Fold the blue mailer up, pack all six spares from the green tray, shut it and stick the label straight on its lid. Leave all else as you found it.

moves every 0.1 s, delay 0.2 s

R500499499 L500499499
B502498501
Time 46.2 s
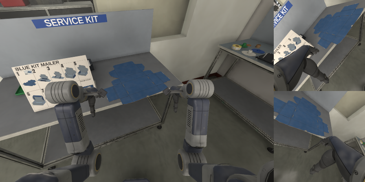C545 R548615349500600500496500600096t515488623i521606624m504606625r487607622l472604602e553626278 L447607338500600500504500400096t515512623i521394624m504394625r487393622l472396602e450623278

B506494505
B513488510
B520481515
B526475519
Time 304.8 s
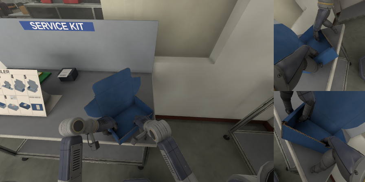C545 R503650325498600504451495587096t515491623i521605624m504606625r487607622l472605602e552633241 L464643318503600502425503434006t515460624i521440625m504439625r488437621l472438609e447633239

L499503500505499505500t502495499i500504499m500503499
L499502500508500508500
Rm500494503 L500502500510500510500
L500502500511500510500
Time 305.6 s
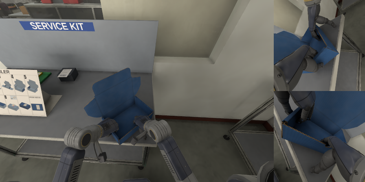C545 R503650325498600504451495587096t516491623i521605624m504607625r487607622l472605602e552633241 L464643318483596524424503435006t517460624i521440625m504439626r488437621l472438609e435631228

Lt499494498m500503498
Rt500501500 L498500501501500500500
hold
Rm500493502
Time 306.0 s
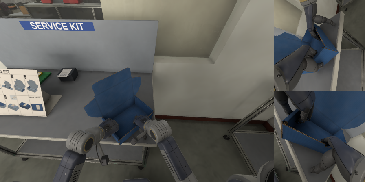C545 R503650325498600505451495587096t516491623i521605624m504607625r487607622l472605602e552633241 L464643318479594527424503435006t517460624i521440625m504439625r488437621l472438609e431630226

hold
R501508498t500505502i500498501m500489502r501497500l500497502 Lt499488495i500507497m501505498r500501500l500501500
R501502498497500499500 Lt500477489i499513495m501508496r500502499
R502496500498499499500t499507502i500492501m500490500r500493500l500495503 Lt501470484i499517493m501510495r500503499l501502500
R504492504498497499500t499504501i500495501m500490500r500496500 L499500501r500503499
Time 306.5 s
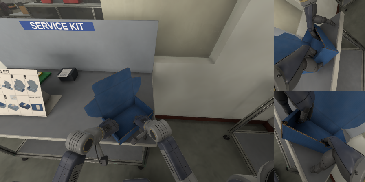C545 R503650325499600504451496587096t516493624i521605625m504607625r487605622l472604603e552633241 L464643318480594528424503435005t517459624i521440625m504439625r488437621l472439609e431630225

R506490508498494500500t499510500i500490500m500490499r500490500l501491504 Lt502472485l501503499
R507492510499491500500t500509500i500489500m500490500r500489500l501490504
R507493511499490500500t500508499m500489499r500489500l500491503
R507494510499490500500t500508500i500490500m500488500r500489500l500490502 Ll500501500
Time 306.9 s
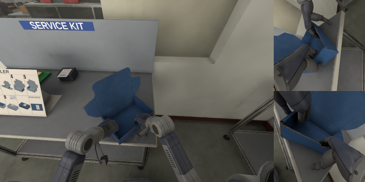C545 R505647327499600502446497584075t515503625i521594626m504592626r488596622l472596607e553633244 L464643318480594528424503435004t516458623i522440625m505440625r488439621l473439609e431630225

R505496508499491500500t500509500i500490500m500488500r500489500l500486501
R503498504t500510500i500490500m500488500r500489500l500487500
R502499502500498500500t500509500i500489500m500489500r500488500l500489500
Rt500509500i500489500m500495500r500489500l500496500
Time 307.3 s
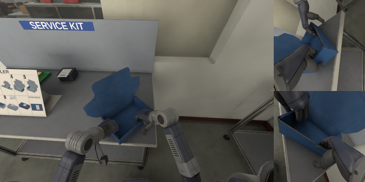C545 R508645331499600501434499575050t515513625i521581626m504577625r488581622l473580610e553633252 L464643318480594528424503435004t516458623i522440625m505440625r488439621l472439609e431630224

Rt500508500i500494500m500496500r500494499l500495500 Lt501472486l501502499
Rt500506500i500492500m500495500r500493499l500494500
Rt500512500i500493500m500489500r500493500l500488500
Ri500493500m500495500r500493500l500495500
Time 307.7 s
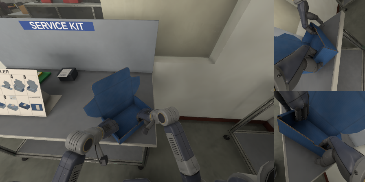C545 R508645331499600501433499575030t515524625i521570626m504568625r488569622l473571609e554633253 L464643318480594528424503435004t516458623i522440625m505440625r488439621l473439609e431630224

Rt500506500i500493500m500495500r500495500l500494500
Rt500502499i500497499m500499499r500492500l500494500
Rt501507497i500495498m500497499r500494500
Rt500504500i500498500m500499500r500499500
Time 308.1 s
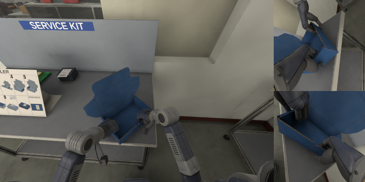C545 R508645331499600501434498575013t515533625i521561626m504561626r488561622l473562609e554633253 L464643318480594528424503435004t516458623i522440625m505440625r488439621l473439609e431630224

Ri500501500l500494500
Rt500501501m500501500
Rt500504500r500501500l500499500
Rt500505500
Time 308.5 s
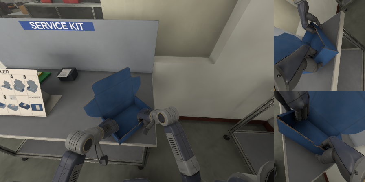C545 R508645331499600501433499575007t515537625i521559625m504560626r488559622l472556610e554633253 L464643318480594528424503435004t516458623i522440625m505440625r488439621l473439609e431630224

Rt500502499m500499500r500499500l500503499
Rt501512495i500493498m500495499r500498499l500501500
Rt503524488i499486495m500492497r500496499l500499499
Rt504530483i499483493m500490496r500496498
